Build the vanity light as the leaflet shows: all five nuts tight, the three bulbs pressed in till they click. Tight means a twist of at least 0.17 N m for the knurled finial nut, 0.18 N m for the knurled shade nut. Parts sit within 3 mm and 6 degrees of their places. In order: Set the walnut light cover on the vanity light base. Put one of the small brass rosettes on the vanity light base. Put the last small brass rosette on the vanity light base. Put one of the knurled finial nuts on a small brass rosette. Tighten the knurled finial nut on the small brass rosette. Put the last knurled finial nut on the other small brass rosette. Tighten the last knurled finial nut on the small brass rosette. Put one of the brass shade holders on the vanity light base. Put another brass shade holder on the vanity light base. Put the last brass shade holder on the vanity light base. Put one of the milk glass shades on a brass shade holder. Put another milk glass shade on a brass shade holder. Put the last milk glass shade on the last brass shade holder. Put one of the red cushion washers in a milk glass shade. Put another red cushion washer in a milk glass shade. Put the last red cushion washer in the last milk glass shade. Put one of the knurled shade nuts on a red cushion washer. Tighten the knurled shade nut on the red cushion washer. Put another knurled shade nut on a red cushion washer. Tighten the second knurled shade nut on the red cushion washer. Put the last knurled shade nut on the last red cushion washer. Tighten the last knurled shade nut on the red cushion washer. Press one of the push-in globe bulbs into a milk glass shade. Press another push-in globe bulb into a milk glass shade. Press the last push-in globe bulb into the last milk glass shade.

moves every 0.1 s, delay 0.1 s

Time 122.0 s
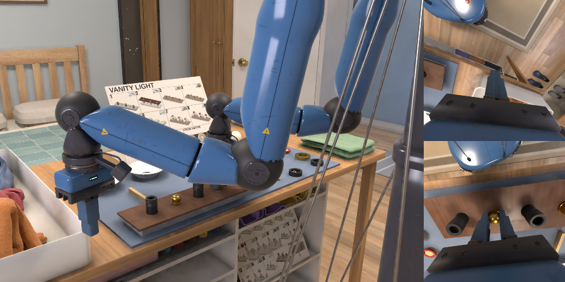C518 R504621516500600500420500440024e582566503 L441602419500600500439500421000e518566416

R500505501500557500500
R500506501500557500500
R500505501500557500500
R500505501500558500500
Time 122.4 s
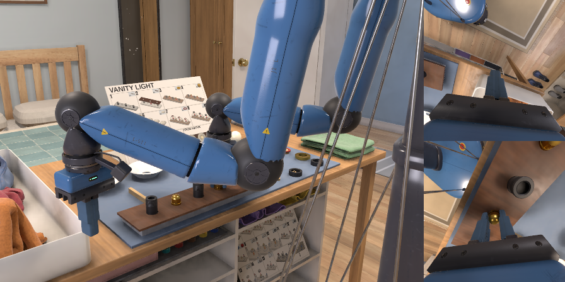C518 R503621516500600500403500524024e582566503 L441602419500600500439500421000e518566416

R500505501500558500500
R500505500500556500500
R500505500500551500500
R500506500500544500500
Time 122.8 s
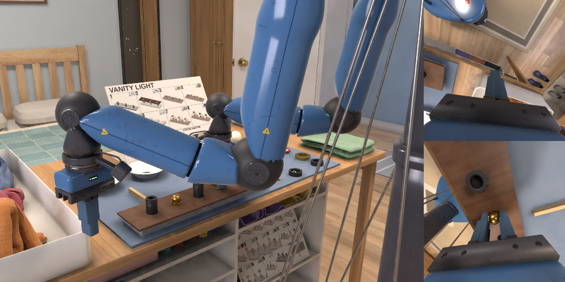C518 R503621516500600499456500590024e582566503 L441602419500600500439500421000e518566416

R501505500500531500500
R501505500500519500514
R501505500500509500507
hold
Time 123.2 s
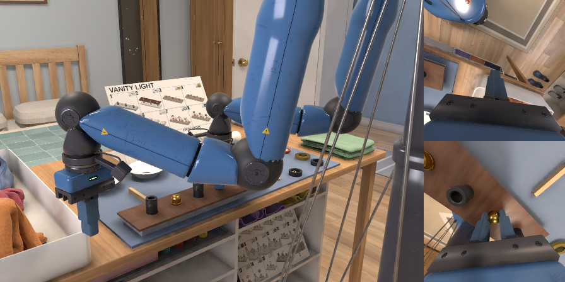C518 R503621516499600500496500600025e582566503 L441602419500600500439500421000e518566416

hold
R500506500
hold
hold
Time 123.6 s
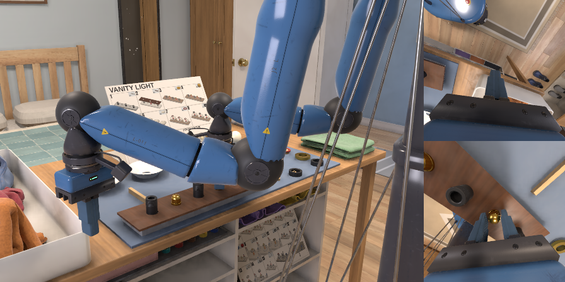C518 R504621516499600500496500600031e583566503 L441602419500600500439500421000e518566416

R500506500
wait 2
R500506500500476500500
R500506500500451500500
R500506500500443500500
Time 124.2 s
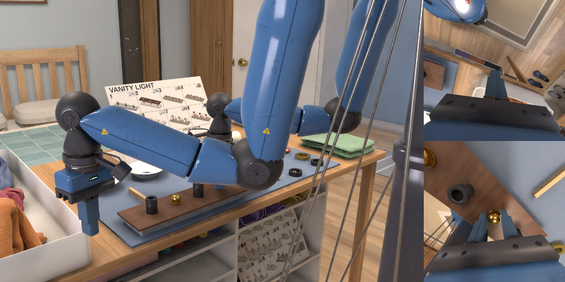C518 R503621516500600500481500598031e582566503 L441602419500600500439500421000e518566416

R500505500500443500500
R500505500500443500500
R500506500500443500500
R501506500500442500500
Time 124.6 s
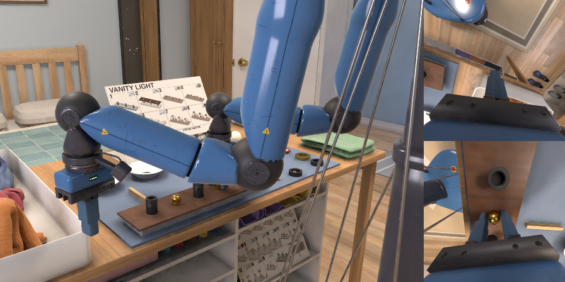C518 R503621516500600500412500548031e582566503 L441602419500600500439500421000e518566416

R500506500500442500500
R500506500500443500500
R500505500500443500500
R501505500500443500500
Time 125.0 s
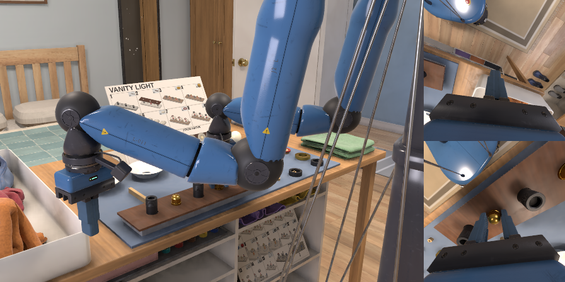C518 R503621516500600500407500462031e582566503 L441602419500600500439500421000e518566416

R500506500500443500500
R500506500500443500500
R500506500500443500500
R500506500500442500500
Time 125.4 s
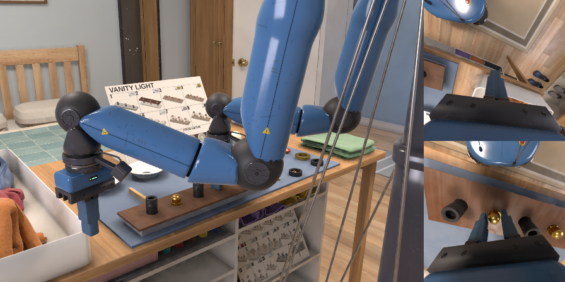C518 R503621516500600500470500404031e582566503 L441602419500600500439500421000e518566416

R500506500500442500500
R500505500500443500500
R500505500500443500500
R500506500500443500500
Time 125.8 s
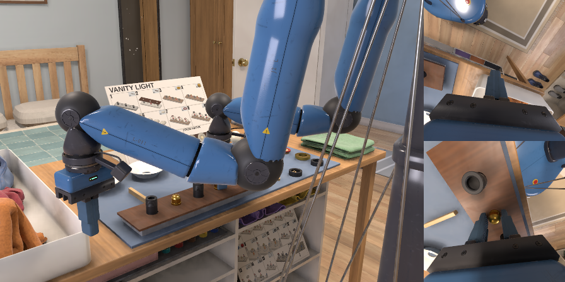C518 R503621516500600500556500417031e582566503 L441602419500600500439500421000e518566416

R500506500500443500500
R500506500500443501500
R500506500500443501500
R501506500500443500500
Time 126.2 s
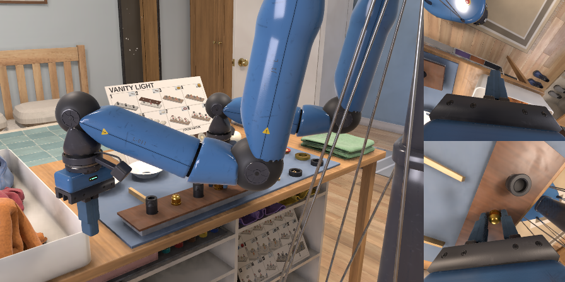C518 R503621516500600500600500490031e582566503 L441602419500600500439500421000e518566416

R500505500500442500500
R500505500500443500500
R500506500500447500469
R500506500500467500500
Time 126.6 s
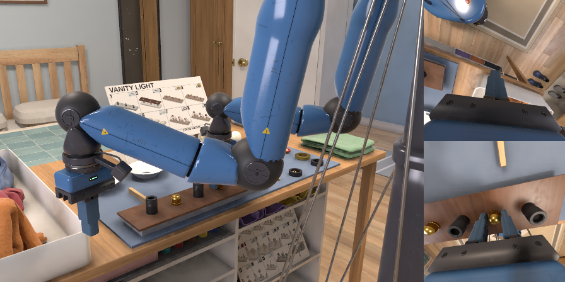C518 R503621516500600500571500571031e582566503 L441602419500600500439500421000e518566416

R500506500500489500500
hold
hold
hold
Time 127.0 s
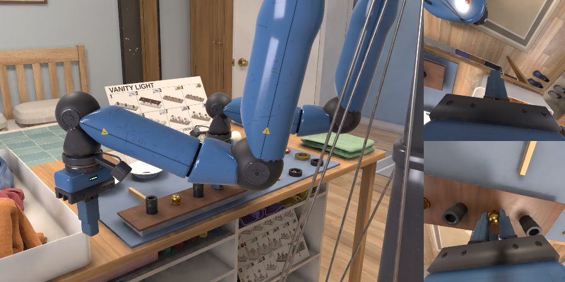C518 R503621516500600500547500588024e582566503 L441602419500600500439500421000e518566416

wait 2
R500506500500525500500
R500506500500549500500
R500506500500556500500
R500506500500557500500
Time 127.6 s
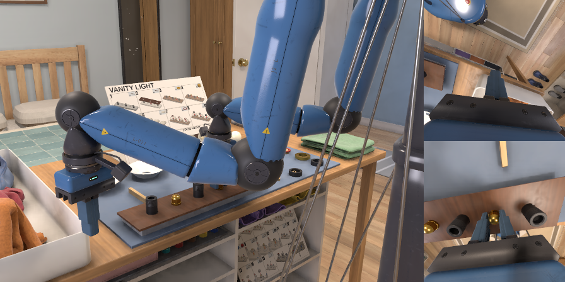C518 R503621516500600500583500556024e582566503 L441602419500600500439500421000e518566416

R500506500500557500500
R500506500500557500500
R500506500500558500500
R500506500500558500500
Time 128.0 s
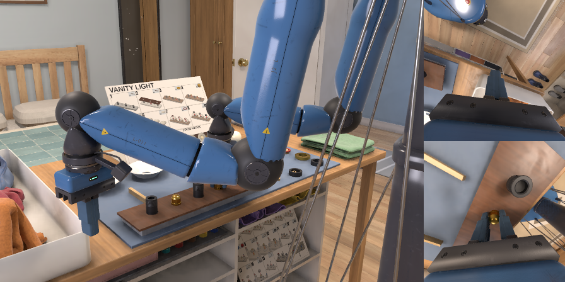C518 R504621516500600500596500472024e582566503 L441602419500600500439500421000e518566416

R500506500500557500500
R500506500500557500500
R500506500500557500500
R500506500500558500500
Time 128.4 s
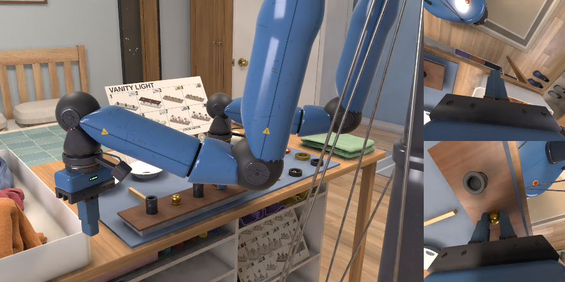C518 R504621516500600500539500408024e583566503 L441602419500600500439500421000e518566416

R500506500500558500500
R500506500500557500500
R500506500500557500500
R500506500500557500500
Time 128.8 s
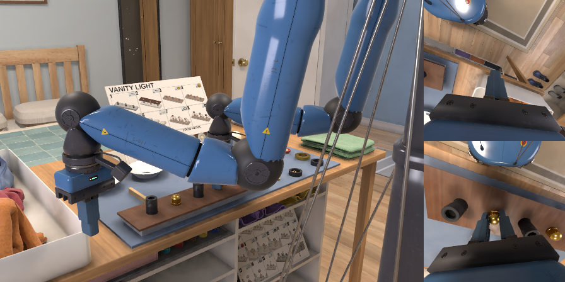C518 R504621516500600500453500412024e582566502 L441602419500600500439500421000e518566416

R500506500500557500500
R500506501500557500500
R500506501500558500500
R500506501500558500500
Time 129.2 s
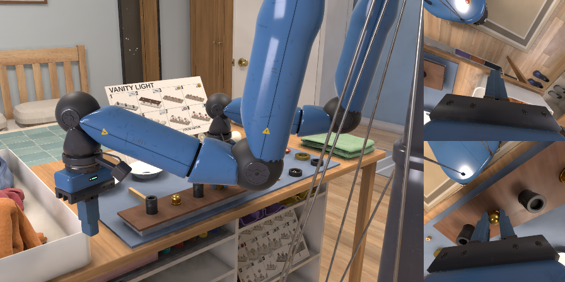C518 R504621516500600500402500480024e582566503 L441602419500600500439500421000e518566416

R500506501500557500500
R500506501500557500500
R500506501500557500500
R500506501500556500500
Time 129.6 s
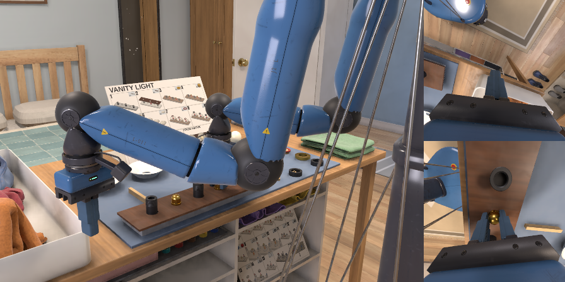C518 R503621516500600500423500563024e582566503 L441602419500600500439500421000e518566416

R500506500500552500500
R500506500500544500500
R501506500500531500500
R501506500500519500514
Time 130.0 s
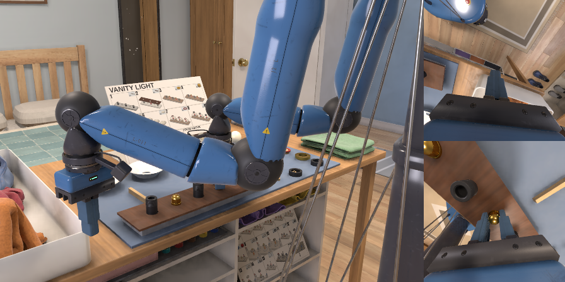C518 R503621516500600500484500599024e582566503 L441602419500600500439500421000e518566416

R501506500500509500507
hold
hold
R500505500
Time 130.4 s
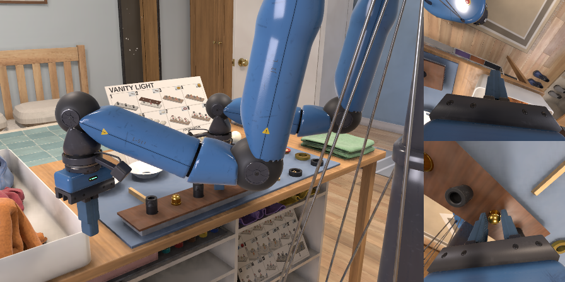C518 R504621516500600500497500600031e582566503 L441602419500600500439500421000e518566416

hold
hold
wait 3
R500506500500478500500
R500506500500455500500
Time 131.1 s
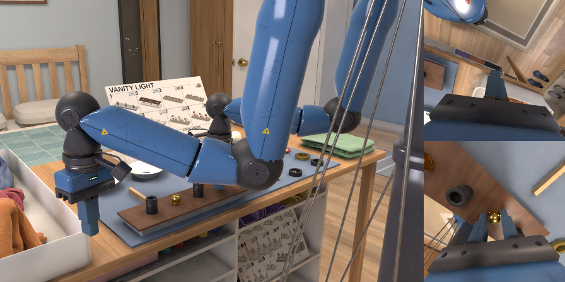C518 R503621516500600500496500600031e582566503 L441602419500600500439500421000e518566416

R500506500500448500500
R500506500500447500500
R500506500500447500500
R500505500500448500500
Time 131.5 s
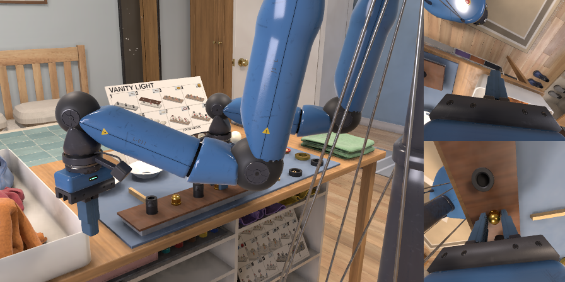C518 R503621516500600500429500571031e582566503 L441602419500600500439500421000e518566416

R500505500500448500500
R500506500500447500500
R501506500500447500500
R501506500500447500500
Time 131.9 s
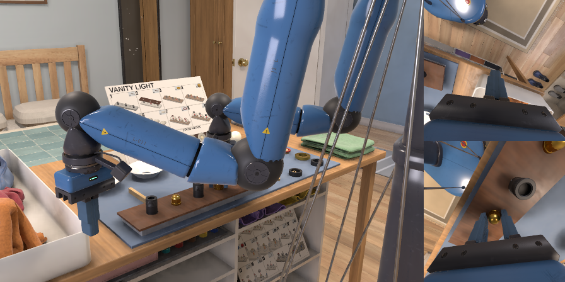C518 R503621516500600500400500497031e582566503 L441602419500600500439500421000e518566416

R500506500500447500500
R500506500500448500500
R500505500500448500500
R500505500500447500500
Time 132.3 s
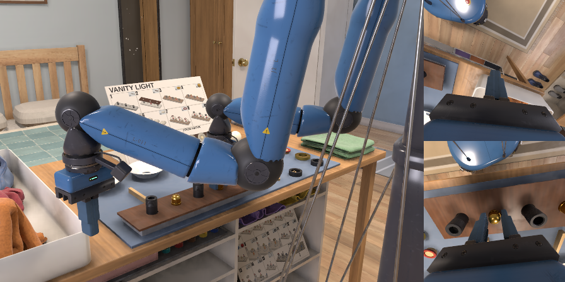C518 R504621516500600500433500425031e582566503 L441602419500600500439500421000e518566416

R500506500500447500500
R500506500500448500500
R500506500500448500500
R500506500500451500469
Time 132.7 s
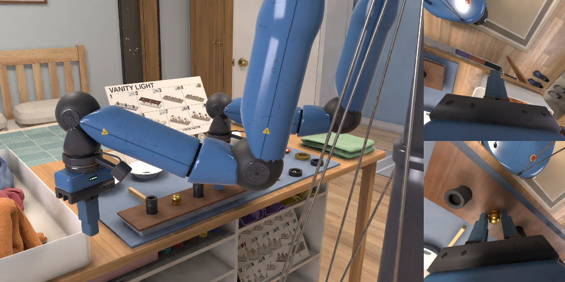C518 R503621516500600500508500400031e582566503 L441602419500600500439500421000e518566416

R500506500500470500500
R500505500500490500500
hold
hold
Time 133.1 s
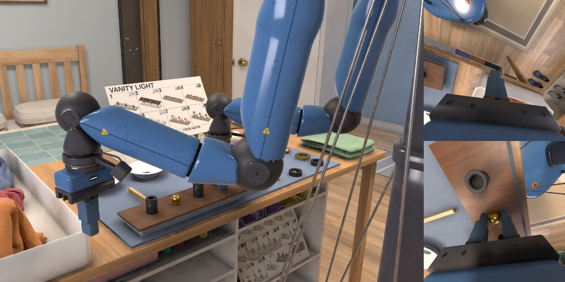C518 R503621516500600500553500415030e582566503 L441602419500600500439500421000e518566416

hold
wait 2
R500506500501522500500
R500506500501544500500
R500506500500551500500
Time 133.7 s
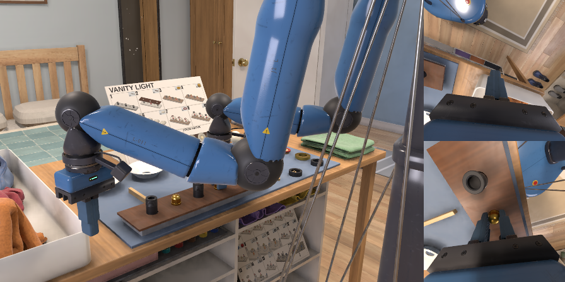C518 R503621516500600500549500413024e582566503 L441602419500600500439500421000e518566416

R500506500500552500500
R500506500500552500500
R500506500500551500500
R500506500500551500500
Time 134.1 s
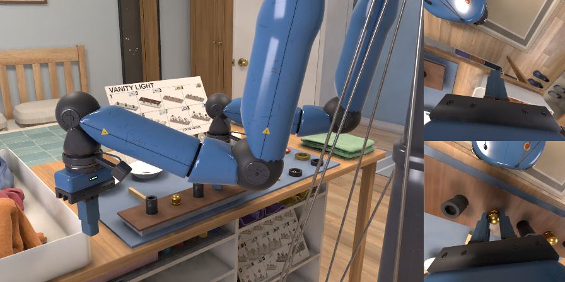C518 R503621516500600500463500407024e582566503 L441602419500600500439500421000e518566416

R500506500500552500500
R500506500500552500500
R500506500500552500500
R500506500500551500500
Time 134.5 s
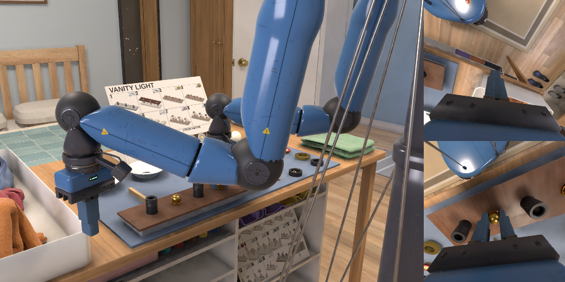C518 R503621516500600500408500462024e582566503 L441602419500600500439500421000e518566416

R500506500500550500500
R500506500500547500500
R500506500500540500500
R500506500500529500500
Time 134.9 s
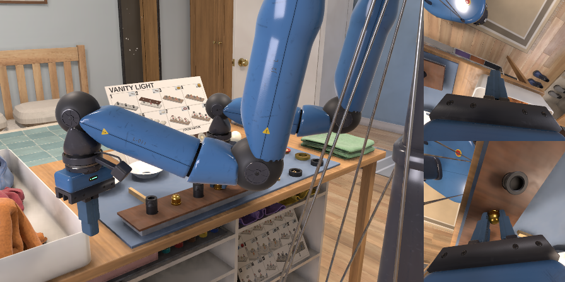C518 R504621516500600500406500535024e582566503 L441602419500600500439500421000e518566416

R500505500500518500500
R500505500500508500500
hold
hold
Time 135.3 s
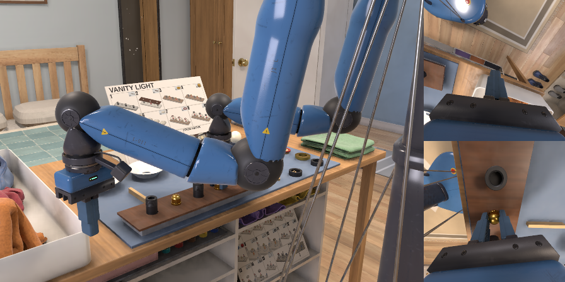C518 R503621516500600499421501561024e582566503 L441602419500600500439500421000e518566416

R500506500500500500514
R500506500500500500509
hold
hold
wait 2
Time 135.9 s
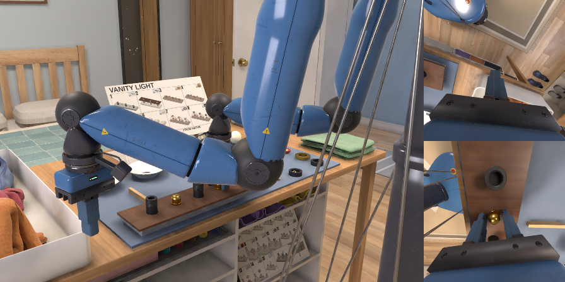C518 R503621516500600499421501562033e582566503 L441602419500600500439500421000e518566416

hold
hold
R500505500500500500467
hold
hold
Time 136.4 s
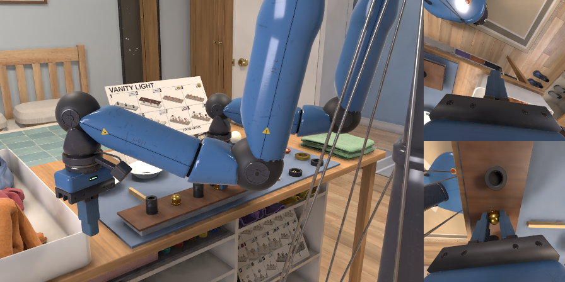C518 R503621516500600499421501562024e582566503 L441602419500600500439500421000e518566416

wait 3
R500505500500513500500
R500505500500525500500
R500506500500526500500
R500506500500523500500
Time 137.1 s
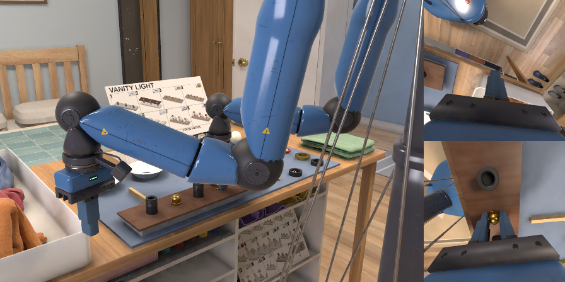C518 R503621516500600499434501575024e582566503 L441602419500600500439500421000e518566416

R500506500501517500500
R500506500500510500500
R500506500500505500500
hold
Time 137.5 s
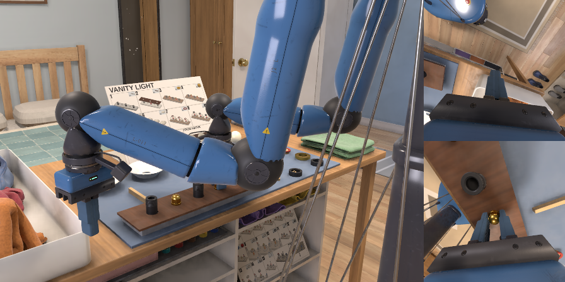C518 R503621516500600500455500589024e582566503 L441602419500600500439500421000e518566416

hold
R500506500500510500500
R500506500500518500500
R501506500500512500500
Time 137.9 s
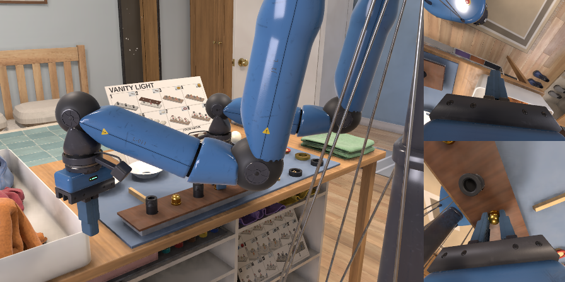C518 R503621516500600500462500593024e582566503 L441602419500600500439500421000e518566416

R501506500500504500500
hold
hold
R500506500500500500514
